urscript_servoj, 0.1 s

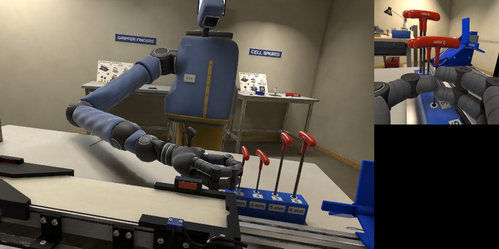R joints 59 26 -70 90 -15 14 151, 881 229 849, 22 97 -2, 97 -22 0, 0, tips 0 -10 159, 15 7 160, -15 7 160. Torso joints 499. Base. Camera 1396 182 1087, -95 -17 -25, -20 98 8
servoj([1.0347, 0.4586, -1.2136, 1.5751, -0.2573, 0.2487, 2.6423])
rq_move(255)
set_thumb([0.000, -0.010, 0.159])
set_index([0.015, 0.007, 0.160])
set_middle([-0.015, 0.007, 0.160])
set_torso([0.499])
set_base([0.000, 0.000, 0.0000])

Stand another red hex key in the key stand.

servoj([1.0348, 0.4578, -1.2137, 1.5744, -0.2566, 0.2490, 2.6414])
rq_move(254)
set_thumb([0.000, -0.014, 0.158])
set_index([0.015, 0.011, 0.160])
set_middle([-0.015, 0.011, 0.160])
set_base([0.000, 0.000, 0.0001])
